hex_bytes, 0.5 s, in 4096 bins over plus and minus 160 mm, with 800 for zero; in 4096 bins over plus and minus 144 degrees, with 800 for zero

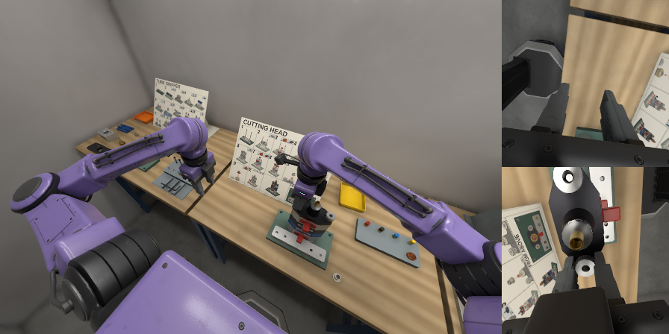R 149 452 273, 0 100 0, -46 0 -89, 25. L -153 452 333, 0 100 0, 49 0 87, 42. Base. Camera 652, 0 73 68, 100 0 0

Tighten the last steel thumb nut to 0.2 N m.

8017FE802800801B86DE58008008008008008008DF800800800
